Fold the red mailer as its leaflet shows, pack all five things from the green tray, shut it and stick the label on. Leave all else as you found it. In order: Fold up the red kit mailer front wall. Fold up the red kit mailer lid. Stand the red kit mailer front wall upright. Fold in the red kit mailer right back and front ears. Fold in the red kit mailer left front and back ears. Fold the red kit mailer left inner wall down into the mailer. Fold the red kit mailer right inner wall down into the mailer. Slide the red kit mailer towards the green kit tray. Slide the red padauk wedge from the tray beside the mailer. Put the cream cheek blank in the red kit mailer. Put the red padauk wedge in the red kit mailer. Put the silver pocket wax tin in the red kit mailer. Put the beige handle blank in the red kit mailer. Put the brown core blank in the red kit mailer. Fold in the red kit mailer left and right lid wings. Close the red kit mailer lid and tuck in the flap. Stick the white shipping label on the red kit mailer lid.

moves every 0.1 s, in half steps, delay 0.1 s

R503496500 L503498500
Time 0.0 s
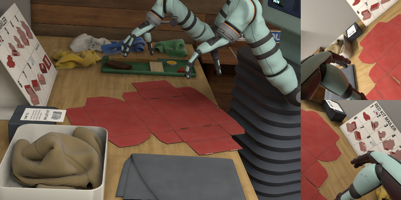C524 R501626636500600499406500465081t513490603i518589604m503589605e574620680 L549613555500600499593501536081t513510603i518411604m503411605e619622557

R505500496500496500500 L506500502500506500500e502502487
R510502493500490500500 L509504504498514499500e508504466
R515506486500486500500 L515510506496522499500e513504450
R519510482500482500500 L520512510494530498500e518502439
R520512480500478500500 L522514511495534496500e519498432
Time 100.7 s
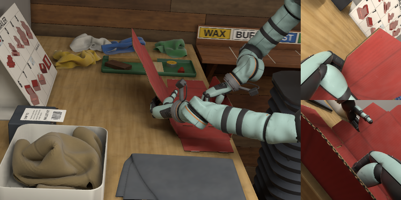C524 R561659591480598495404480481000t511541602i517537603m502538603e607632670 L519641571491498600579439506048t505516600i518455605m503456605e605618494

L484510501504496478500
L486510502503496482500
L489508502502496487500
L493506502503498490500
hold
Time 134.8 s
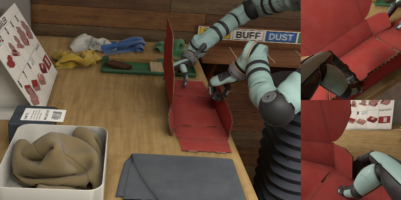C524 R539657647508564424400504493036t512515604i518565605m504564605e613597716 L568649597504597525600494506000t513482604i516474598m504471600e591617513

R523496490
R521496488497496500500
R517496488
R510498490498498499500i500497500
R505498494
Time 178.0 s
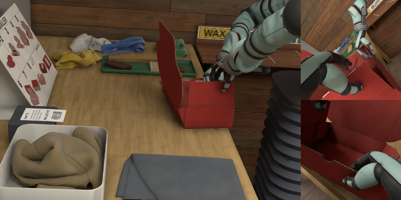C524 R569652618515586451402506480000t514535604i518544605m503545605e612604712 L565630577491596526529527408049t514478605i518417605m503417605e587551486

L497502510
L499504512
L499506512498500499500
Rt501526486i498483491 L498506513496500499500
L498508513
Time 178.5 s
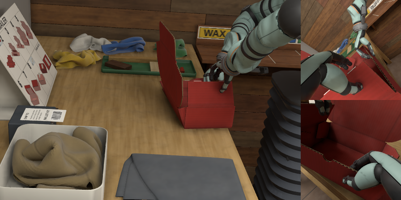C524 R570652618515586451402505480000t514535604i518544605m503545605e612604712 L565632579491596526528527408048t514478605i518417605m503417605e585553488

L499508512498500499500
L500508510498500499500
L497506510497500500500
L497508510497500500500e487498518
L499508512
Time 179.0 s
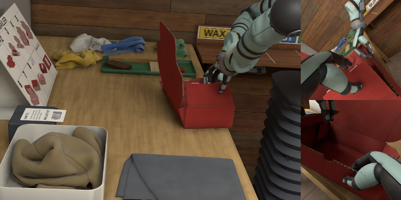C524 R570652618515586451402505480000t514535604i518544605m503545605e612604712 L564634582492597523528524407047t514477605i518417605m503417605e582553492

L500506510498500499500
L501504506
L502502504
hold
hold
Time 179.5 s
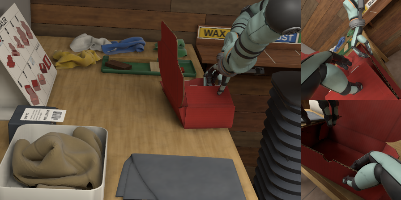C524 R570652618515586451402505480000t514535604i518544605m503545605e612604712 L564635584492597522528523407048t513478605i518417605m503417605e580553495

R504504501t499520491i499487494m501493497
R504502501t500507497i500495498m500498499
R504498501t500499500i499500500m500501500
R503496500t500499500i498501500
Rt500499500i499502500m500501500
R502492501t500499500i500502500m500502500
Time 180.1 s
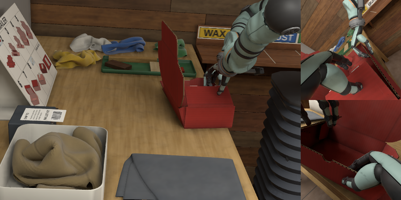C524 R570651618515586452402506480001t514533604i519546605m503547606e612604712 L564635584492597522528523407048t514477605i518417605m503417605e580553495

R500478507t500495500i500506500m500506500
R495464516t499488500i499512500m500511500
R491454526500498503500t499484500i499516500m500512499
R488446529499492504500t499486500i499513500m500513500
R484454528501482508500
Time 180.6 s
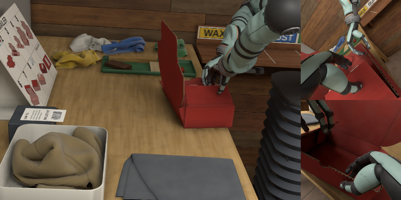C524 R569646620515586452402505480017t513525604i518555605m503555605e612598715 L564635584492597522528523407046t514476604i518417605m503417605e580553495

R480466523503472512500
R478478516502468514500t500498500
R479486512501466516500
R480490510502466517500
R478492509502466517500
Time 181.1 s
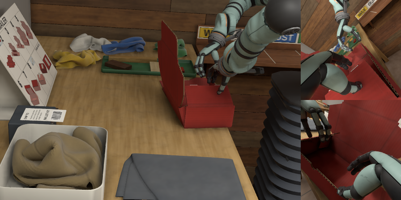C524 R563637627516589457411494455039t512514604i517565605m503565605e610583719 L564635584492597522528523407046t514476604i518417605m503417605e580553495

R480492507501466516500
R480492510504468515500
R480494510504468515500
R481494508502466517500
R481492506502466517500
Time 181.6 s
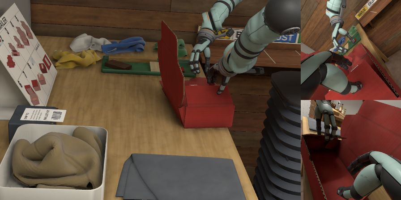C524 R556635630515592464430484430039t512514604i517565605m503565605e605574718 L564635584492597522528523407046t514476604i518417605m503417605e580553495

R482492507502466517500
R484492505502466517500
R482492507501468516500
R482494507501468516500
R481494508502468517500
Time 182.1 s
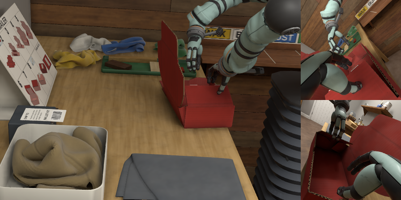C524 R550634632511595470459476412039t512514604i517565605m503565605e603580716 L564635584492597522528523407046t514475604i518417605m503417605e580553495

R481494508502468517500
R481494508504466515500
R481494508504466515500
R481492508502468517500
R482496507502468517500
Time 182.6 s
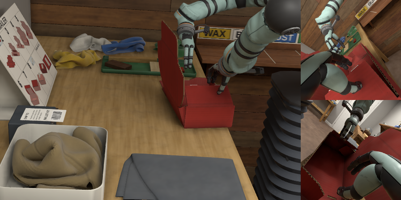C524 R544633634505596474493475404039t512514604i517565605m503565605e598585711 L564635584492597522528523407046t514475604i518417605m503417605e580553495

R481500506504468515500
R478510506504468515500
R478522503504472515500
R478540496503482510500
R483554490e481526466
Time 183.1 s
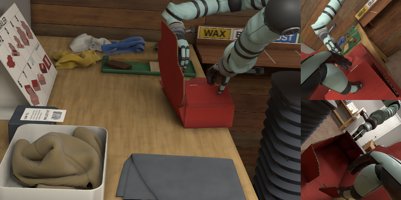C524 R537635636498597477525478406039t512514604i517565605m503565605e592589704 L564635584492597522528523407046t514475604i518417605m503417605e580553495

R490546490
R494528495
R498514499
hold
hold
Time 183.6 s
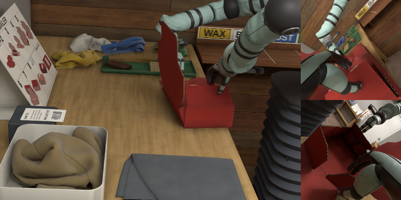C524 R534646634498597477528479407039t512514604i517565605m503565605e589594698 L564635584492597522528523407046t514475604i518417605m503417605e580553495

hold
Rt500505500i500495500m500495500
hold
Rt500505500m500495500
Rt500504500i500496500m500495500
Rt500504500i500496500m500495500
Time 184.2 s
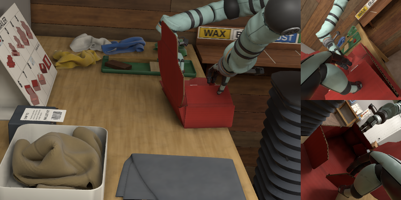C524 R534646634497597477528479406030t513518604i517561605m503561605e589594698 L564635584492597522528523407046t514475604i518417605m503417605e580553495

Ri500496500m500495500
Rt500504500i500496500m500494500
Rt500504500i500496500m500494500
Rt500504500i500496500m500494500
Rt500504500i500496500m500494499
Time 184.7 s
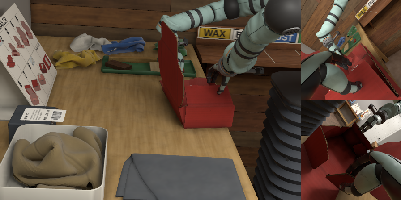C524 R534646634497597477528479406018t513523604i517555605m503552606e589594698 L564635584492597522528523407046t514475604i518417605m503417605e580553495

Rt500504500i500496500m500494499
Rt500504500i500496500m500495500
Rt500504500i500496500m500496500
Rt500499500i500496500m500501500
R503498500t500499500i500496500
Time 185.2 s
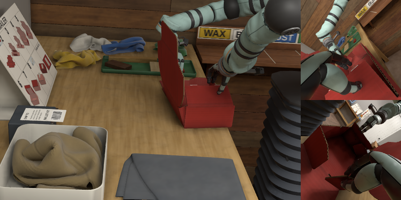C524 R534646634497597477528479406007t513528605i517549605m503545606e589594698 L564635584492597522528523407046t514475604i518417605m503417605e580553495

Ri500495500
Rt500502500m500499500
Rt501513496i500494497m500495498
Rt503524490i499488493m501491496
Rt504530485i499484490m501488494
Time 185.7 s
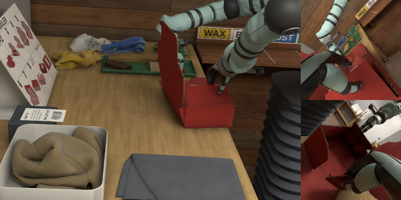C524 R534646634497597477528479406004t513528605i517543605m503546605e589594698 L564635584492597522528523407046t514475604i518417605m503417605e580553495

Rt504527487
Rt504525487
hold
hold
R503498500499500502500 L502496501
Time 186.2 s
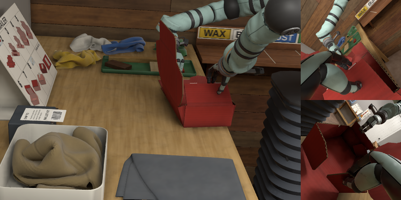C524 R534646634497597477528479406000t513533603i517542604m503545605e589594698 L564635584492597522528523407045t514475604i518417605m503417605e580553495

R504498501499500504500 L502494501499498502500
R507500500498502506500
R510500500498504506500 L502498501500500500500
R510500500497504508500 L500500503
R508502499498502509500 L500500503
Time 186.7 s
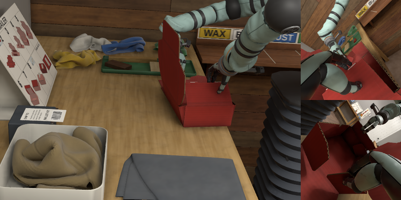C524 R536646634492597476528479406000t513533603i517542604m503544605e591594700 L564635584492597521529523407046t514475604i518417605m503417605e580552496

R510502500498502509500 L500502503
R511502498496504509500 L500502503
R510502500496504509500 L499502504497500500500
R512502501497504510500 L501504506
R510502500497504510500 L501504506
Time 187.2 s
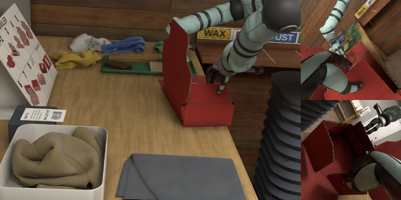C524 R538647634483595474527479406000t513533603i517542604m503544605e596596704 L564636585492598520529522407046t514475604i518417605m503417605e579552497

R508502499497502508500 L501506506
R508502499497502508500 L501506506498500499500
R508502499497504508500 L501508506
R507502500498502506500 L501508506498500499500
R506500499499502504500 L502508504
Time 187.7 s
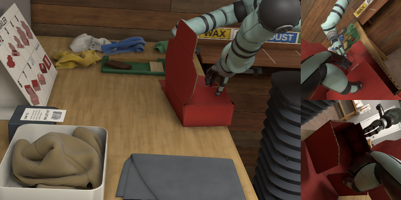C524 R539648634475593472526479406000t513533603i517542604m503544605e600598707 L563638586493598519529520406046t514475604i518417605m503417605e578553499

Rt503524488m501489494 L500508503497500500500
R503498500499500502500 L500510503
L500508503
L500506503500500500500
L502504501
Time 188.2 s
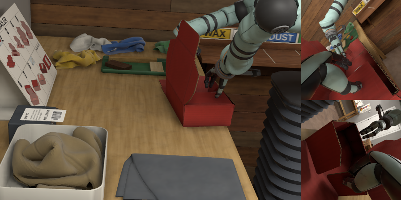C524 R540649634473592472526478406000t513533603i517542604m503544605e602599708 L563640587493598517529519406046t514475604i518417605m503417605e576554501

L502504501
hold
hold
hold
hold
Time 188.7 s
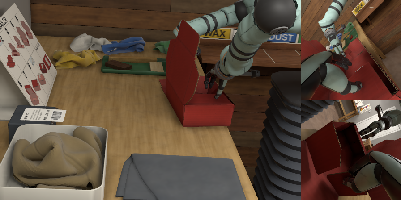C524 R540649634473592472526478406000t513533603i517542604m503544605e602599708 L563641587493598517529518406046t514475604i518417605m503417605e576555502

hold
Li500503500m500503500
Li500512501m500514500
Li501516501m499512501
Li501512501m499508502
